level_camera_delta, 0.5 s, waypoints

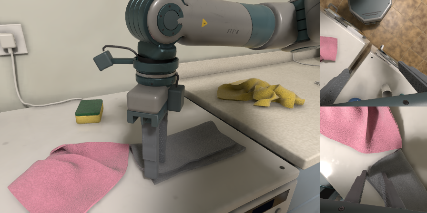R -6 281 344, 0 100 0, 29 0 96, 37. L -310 18 61, 0 100 0, -30 0 -95, 128. Camera 307, 0 42 91, 100 -1 0

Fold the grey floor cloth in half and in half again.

R486497450500500500507 L500500500500500500500
